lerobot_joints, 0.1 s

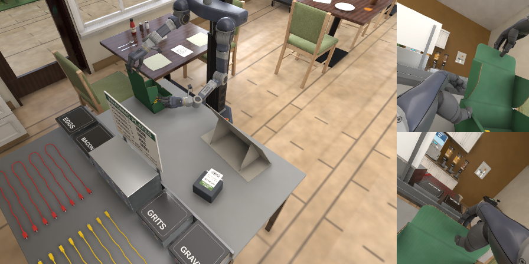R joints 5 72 -53 78 8 -83 51, 668 -16 1082, 42 -3 -91, 90 -6 42, 25, tips 15 27 125, 24 67 126, 7 67 125, -10 40 66, -21 39 60. L joints 25 14 -15 70 113 -47 -58, 596 130 888, 45 -86 -25, -77 -22 -60, 43, tips 15 -19 124, 24 -77 126, 7 -77 126, -10 -40 66, -21 -39 60. Torso joints 551. Base. Camera 1352 1228 2035, -47 -47 -75, -71 71 0
{"right_j1.pos": 4.7, "right_j2.pos": 71.6, "right_j3.pos": -52.9, "right_j4.pos": 78.3, "right_j5.pos": 8.1, "right_j6.pos": -83.2, "right_j7.pos": 51.3, "right_grip.pos": 26, "right_thumb_x.pos": 15.0, "right_thumb_y.pos": 26.8, "right_thumb_z.pos": 124.6, "right_index_x.pos": 23.8, "right_index_y.pos": 66.6, "right_index_z.pos": 125.5, "right_middle_x.pos": 6.6, "right_middle_y.pos": 66.7, "right_middle_z.pos": 125.2, "right_ring_x.pos": -9.6, "right_ring_y.pos": 39.9, "right_ring_z.pos": 66.0, "right_little_x.pos": -20.9, "right_little_y.pos": 39.3, "right_little_z.pos": 59.5, "left_j1.pos": 24.6, "left_j2.pos": 13.9, "left_j3.pos": -15.1, "left_j4.pos": 70.2, "left_j5.pos": 112.8, "left_j6.pos": -46.9, "left_j7.pos": -57.8, "left_grip.pos": 45, "left_thumb_x.pos": 15.0, "left_thumb_y.pos": -18.8, "left_thumb_z.pos": 123.8, "left_index_x.pos": 23.5, "left_index_y.pos": -77.0, "left_index_z.pos": 125.9, "left_middle_x.pos": 6.7, "left_middle_y.pos": -77.0, "left_middle_z.pos": 125.8, "left_ring_x.pos": -9.7, "left_ring_y.pos": -40.1, "left_ring_z.pos": 66.1, "left_little_x.pos": -21.5, "left_little_y.pos": -39.3, "left_little_z.pos": 59.7, "t1.pos": 550.8, "forward.pos": 0.0, "left.pos": 0.0, "turn_left.pos": 0.0}

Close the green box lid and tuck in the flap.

{"right_j1.pos": 4.7, "right_j2.pos": 71.0, "right_j3.pos": -53.1, "right_j4.pos": 78.3, "right_j5.pos": 7.7, "right_j6.pos": -82.9, "right_j7.pos": 51.5, "right_grip.pos": 16, "right_thumb_x.pos": 15.0, "right_thumb_y.pos": 31.8, "right_thumb_z.pos": 124.6, "right_index_x.pos": 23.8, "right_index_y.pos": 62.5, "right_index_z.pos": 125.5, "right_middle_x.pos": 6.6, "right_middle_y.pos": 62.6, "right_middle_z.pos": 125.2, "right_ring_x.pos": -9.6, "right_ring_y.pos": 40.0, "right_ring_z.pos": 66.0, "right_little_x.pos": -21.6, "right_little_y.pos": 39.2, "right_little_z.pos": 59.6, "left_j1.pos": 24.4, "left_j2.pos": 13.8, "left_j3.pos": -15.2, "left_j4.pos": 69.9, "left_j5.pos": 112.9, "left_j6.pos": -47.0, "left_j7.pos": -58.2, "left_grip.pos": 59, "left_thumb_x.pos": 11.0, "left_thumb_y.pos": -4.8, "left_thumb_z.pos": 123.8, "left_index_x.pos": 23.5, "left_index_y.pos": -77.1, "left_index_z.pos": 125.9, "left_middle_x.pos": 6.7, "left_middle_y.pos": -77.1, "left_middle_z.pos": 125.8, "left_ring_x.pos": -9.8, "left_ring_y.pos": -40.1, "left_ring_z.pos": 66.2, "left_little_x.pos": -21.3, "left_little_y.pos": -39.3, "left_little_z.pos": 59.8, "t1.pos": 550.6, "forward.pos": 0.0, "left.pos": 0.0, "turn_left.pos": 0.0}
